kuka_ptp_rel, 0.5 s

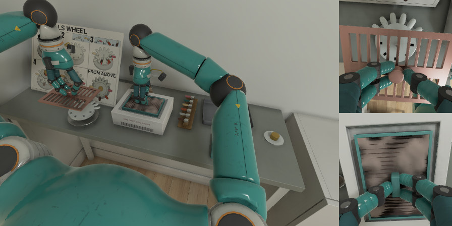R joints 142 27 -68 73 103 -104 -102, 497 99 888, 0 0 -100, -100 -4 0, 6, tips 0 -12 145, 12 12 146, -12 12 146. L joints 152 104 -77 119 -57 112 -34, 386 322 947, -1 0 -100, 4 -100 0, 11, tips 0 18 145, 12 -9 146, -12 -11 146. Torso joints 241. Base. Camera -19 -130 1326, 73 17 -67, 28 -96 6

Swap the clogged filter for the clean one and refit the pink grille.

R: PTP_REL {A1 2.04, A2 -0.50, A3 1.23, A4 -2.78, A5 0.80, A6 -2.31, A7 -1.09}
R: GRIP(0.0)
L: GRIP(0.0)
